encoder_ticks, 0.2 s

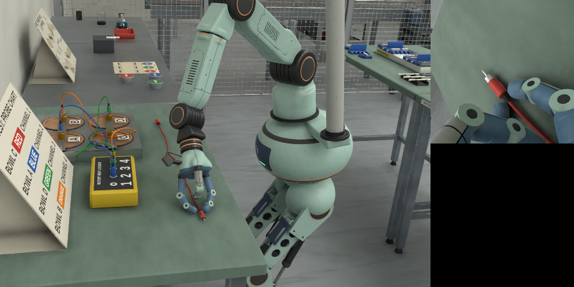R joints -33 40 108 93 34 35, 372 444 17, -1 72 -69, 2 -69 -72, 24, tips 0 29 102, 14 7 146, -15 7 146. Torso joints 266. Base. Camera 641 1574 689, -24 -89 -39, -97 24 5
1677,2504,3272,3104,2438,2447,24,0,29,102,14,7,146,-15,7,146,266,0,0,2048

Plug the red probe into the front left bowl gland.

1677,2511,3268,3105,2437,2445,31,0,29,102,16,13,147,-16,14,147,265,0,0,2048
